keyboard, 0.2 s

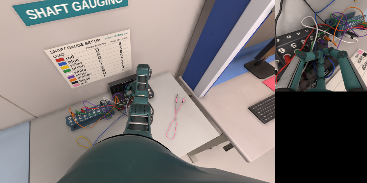R -69 725 472, -65 76 3, -73 -64 24, 3, tips 0 -2 146, 12 7 151, -12 7 151. Base. Camera 1706, 0 83 56, 100 0 0

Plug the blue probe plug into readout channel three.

> f10 s1 i1 x3
